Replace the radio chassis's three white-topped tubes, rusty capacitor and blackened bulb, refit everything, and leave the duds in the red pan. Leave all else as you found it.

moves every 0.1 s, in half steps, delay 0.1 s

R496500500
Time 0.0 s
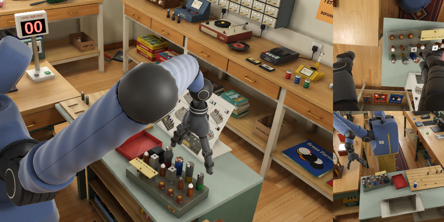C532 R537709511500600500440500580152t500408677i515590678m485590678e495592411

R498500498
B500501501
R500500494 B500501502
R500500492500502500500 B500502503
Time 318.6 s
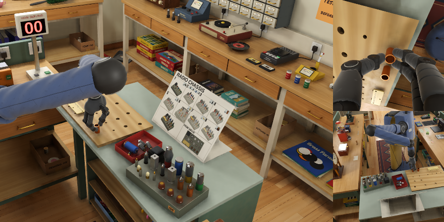C532 R433764630501599516430512429013t500482676i515518678m485518678e463641516

R543466457
R560460442
R570458432500502500500
R575460428
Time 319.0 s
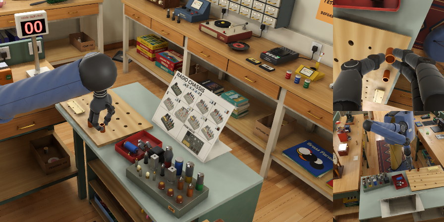C532 R444755619501599516430512430013t500482676i515518678m485518678e454630501

R575460428
R575462428
R577462427
R577464425500502500500
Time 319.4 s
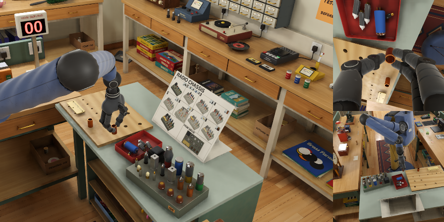C532 R460746603501599516430512430013t500482676i515518678m485518678e443623485

R579466425
R579468425
R579472425498502500500i500493498
R579476425
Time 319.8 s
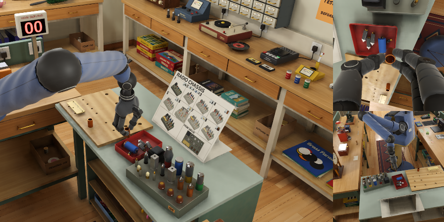C532 R477739587500599517429512431013t500482676i515518678m485518678e434618475

R577480425
R577482425
R579482425498502498500t500506498i500495498
R579486425t500507498i500494498
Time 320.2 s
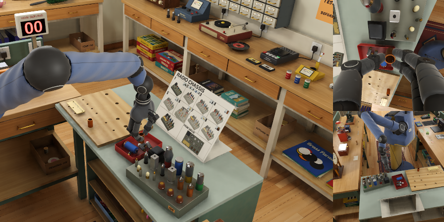C532 R494734571501599516428512431013t500482676i515518678m485517678e429615471

R577490423
R577500425500502500500i500494497m500493497
R573514426t500508497i500493497
R558530441t500509497m500492497
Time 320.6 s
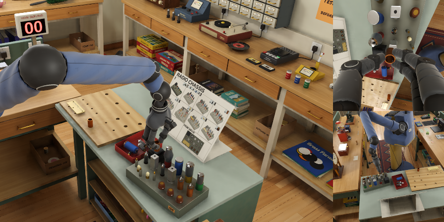C532 R510733555500599516428512432013t500482676i515518677m485517678e428615470

R534540464t500510496i500492497m500492497
R515536483
R504520494
hold
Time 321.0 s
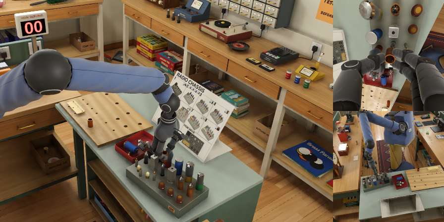C532 R515739550501599516428512432013t500482676i515518677m485517678e430617470

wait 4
R502504498
hold
hold
R500516500496504502500
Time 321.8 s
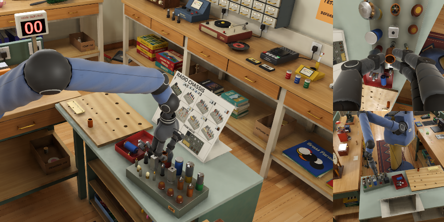C532 R515739550501599516428512432013t500482676i515518677m485517678e430617470

R500528502492506505500
R500532502494504506500
R502530498
R502534494
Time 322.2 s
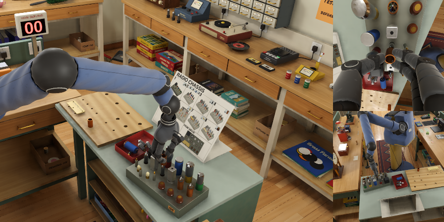C532 R514745551499599512425507434013t500482676i515518677m485517678e434618474

R500540496
R500544498
R502542496
R502534498
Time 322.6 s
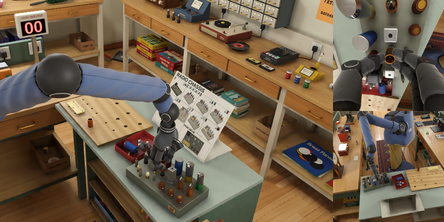C532 R514753551499599512425507434013t500482676i515518677m485517678e436622474

R502526498
R502520498
R502518496
R502516496
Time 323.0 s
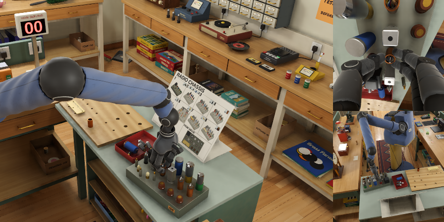C532 R514757551499599512425507434012t500482676i515517677m485517678e438624474

R502516498t500508498i500494498m500493498
R502514498t500506498i500495498m500495498
R502514498t500507498i500494498m500494498
Rt500508497i500493498m500493498
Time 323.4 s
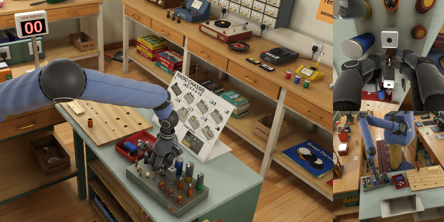C532 R514759551499599512425507434012t500482676i515517677m485517677e439625474

Rt500510497i500492498m500492498
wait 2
R502508498t500507497i500495498m500494498
R502506498t500504498i500496499m500496499
R502504498t500503499i500497499m500497499
R502500498t500502500i500498500m500498500
R502498498
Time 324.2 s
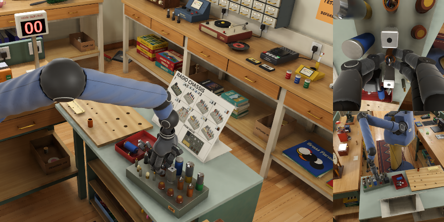C532 R514758551499599512425507434014t500481677i515518677m485517678e438625474

R502496498i500499500m500498500
R502494498t500501499m500498499
R502494498
Rm500498499
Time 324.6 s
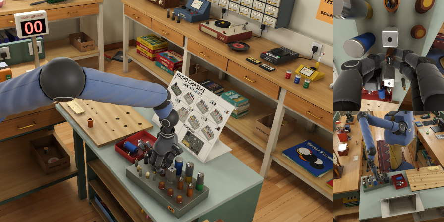C532 R514757551499599512425507434015t500481677i515519678m485518678e438624474

Ri500499499
R502502498
hold
Rt500501500m500499500
Rt500501500i500499500
Rt500499500i500501500m500501500
R500504498t500498500i500502500m500502500
Rt500496500i500504500m500504500
Ri500503500
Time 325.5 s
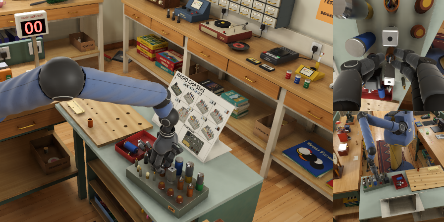C532 R514757551499599512425507434018t500480677i515521678m485520679e438624474

Rt500497500i500501500
hold
R502500498m500500499
R502486498
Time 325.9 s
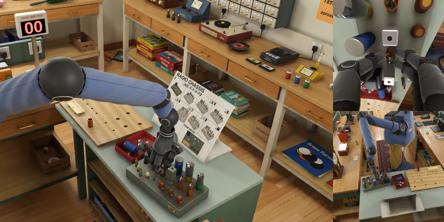C532 R514756551499599512425507434024t500476677i515523678m485523679e438624474

R502466498
R500438500
R498418504e477462513
R489408511500504500500e473460512
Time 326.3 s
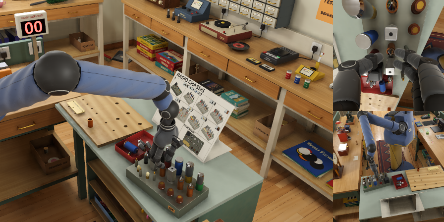C532 R514743551499599512425507434024t500476677i515523678m485522678e433617474

R479410521500508500500e473458516
R468416530498510500500e475456518
R460424540498512500500e488480507
R449436551498514500500e511522487
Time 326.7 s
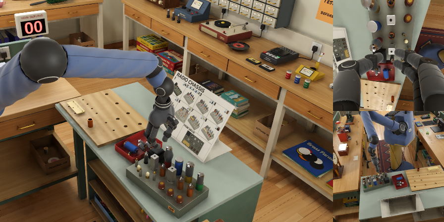C532 R507724558501599511421508440024t500476677i515523678m485522678e426610473

R440448558498516502500e523534489
R438458564498518502500e519510515
R435464572498520500500
R431472578498520500500
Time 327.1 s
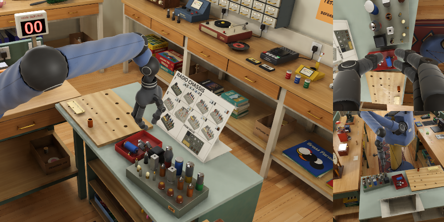C532 R493713573504600509413508451024t500476677i515523678m485522678e428614471

R429482576498520502500e512470559
R429492574498520502500e514470565
R427500574498520500500
R427508574498520500500
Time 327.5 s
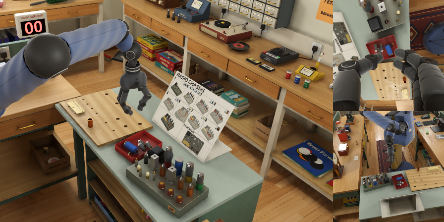C532 R476709589506600505407508465024t500476677i515523678m485522678e430609481

R427512574498520502500
R429516574498520502500
R429518572498520502500
R428524570498518502500
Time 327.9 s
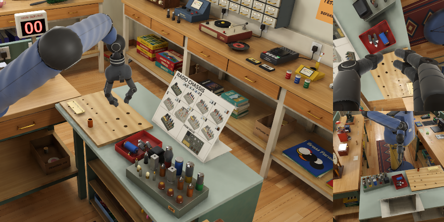C532 R460712606507600502402508480024t500476677i515523678m485522678e436608494

R430528568498518502500
R432534568498520502500
R436540566500520502500e525498608
R436546564500518502500
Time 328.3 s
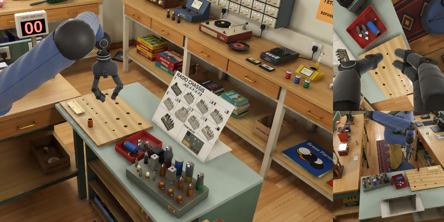C532 R445718621508600498400508494024t500476677i515523678m485522678e442608512

R436550560500518502500
R440558558500516502500
R447566555500514502500
R453574549500514502500
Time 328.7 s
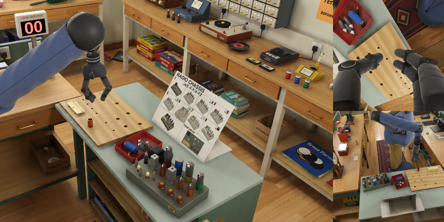C532 R431730635508600495401508507024t500476677i515523678m485522678e446610533

R457582543500512502500
R466590534500510502500
R476592525502508502500
R489578513
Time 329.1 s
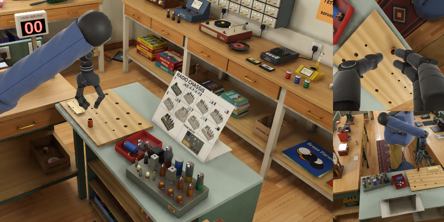C532 R423748643507600493401508515024t500476677i515523678m485522678e449616551

R498556504
R500530500502500502500
hold
hold
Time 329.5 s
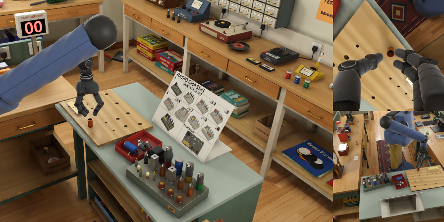C532 R422756644506600494401507515024t500476677i515523678m485522678e451620555

hold
hold
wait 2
R504500494
hold
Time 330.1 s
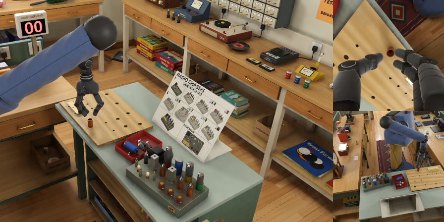C532 R422756644506600494401507515024t500476677i515523678m485522678e452620555

hold
R502502498
hold
R502508498t500498500i500502500m500502500
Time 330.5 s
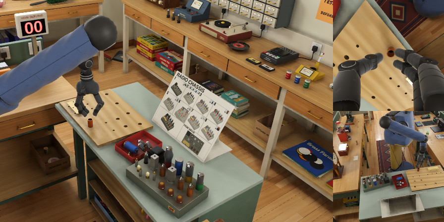C532 R422756644506600494401507515024t500476677i515523678m485522678e452620555

R502522498
R504534498500500498500
R504542498
R502540498
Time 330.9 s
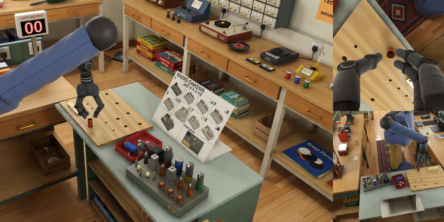C532 R422761644507600493401508515028t500474677i515525678m485524678e453622558

R502532498
R502520496
hold
hold
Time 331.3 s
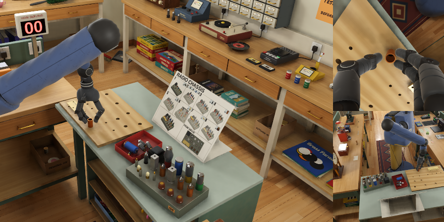C532 R422766644507600494401508515028t500474677i515525678m485524678e454625560

R502502496
hold
Rt500505500i500496500m500496500
R500500498
Rt500505500i500496500m500496500
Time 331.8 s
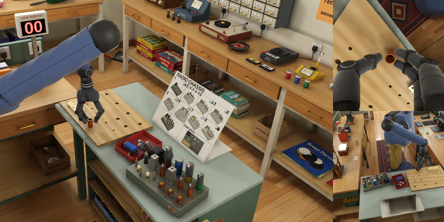C532 R422766644507600494401508515024t500477677i515523678m485523678e454625560

Rt500505500i500495500m500495500
Rt500505500
Rt500501500i500495500m500495500
Rt500502499i500499500m500499500
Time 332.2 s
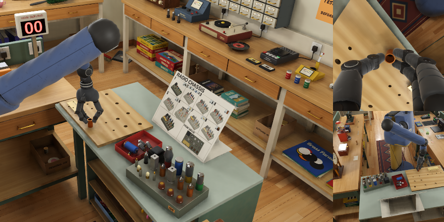C532 R422766644507600494401508515015t500481677i515519678m485519678e454625560

R502498496t500507497i500496498m500496498
R504492492t500512495i500494497m500493497
R509486489t500513495i500492497m500491497
R521478477t500507497i500494498m500494498
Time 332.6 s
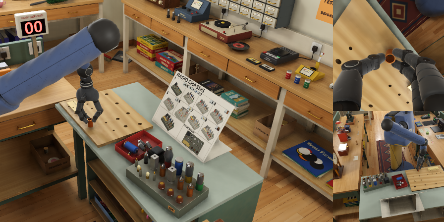C532 R422765644507600494401508515013t500483676i515518678m485518678e454624558

R543472459e498488462
R556468443t500507498e491474447
R562468436e483466445
R564470436t500509497i500493498m500493497e485472445
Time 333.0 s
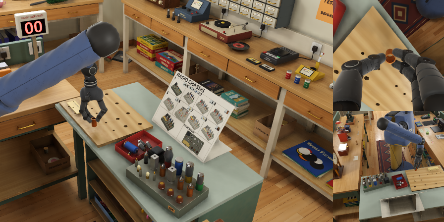C532 R431758634506600494401507515013t500483676i515518678m485518678e454621541

R566472434498500500500t500510496i500492497m500492497e487482443
R570474430m500491497e485482443
R575476426t500510496e481480445
R575476424e477474447
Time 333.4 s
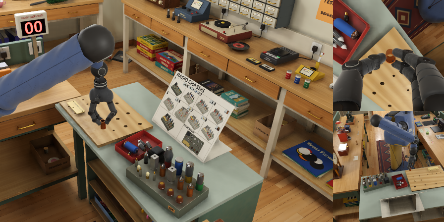C532 R445752620506600494401506515012t500483676i515518678m485518678e451618522

R575474422
R575474424
R573476424
R573478422
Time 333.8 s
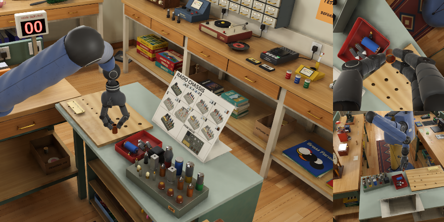C532 R461746604506600494401507515012t500483676i515518678m485518678e444613506

R575478422
R573480424
R575482424
R575484422
